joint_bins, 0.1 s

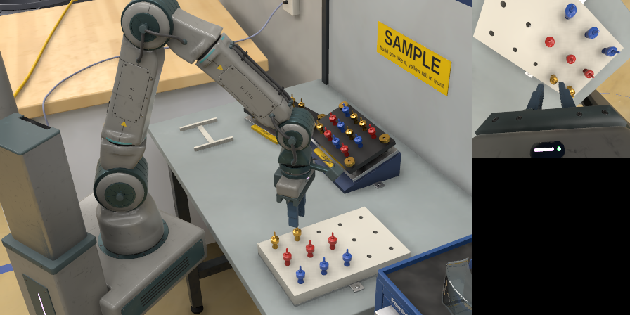R joints 48 13 -15 125 5 44 12, 248 -334 894, 0 1 -100, -98 -20 -1, 29. Torso joints 434. Base. Camera -667 -939 1782, 64 53 -55, 60 -80 -7

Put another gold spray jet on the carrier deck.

128 128 128 128 128 128 128 68 128 128 128 128
